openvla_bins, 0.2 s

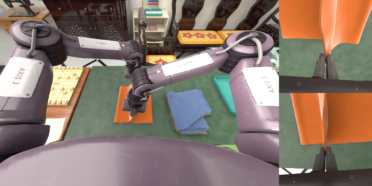R -45 114 544, -20 51 84, 98 14 15, 3. L -39 -93 677, -5 29 96, -100 -5 -4, 4. Base. Head 2 58. Camera 1411, 0 -53 -85

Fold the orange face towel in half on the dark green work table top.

141 135 137 129 125 129 11 141 133 137 126 124 130 10 128 128 128 128 128
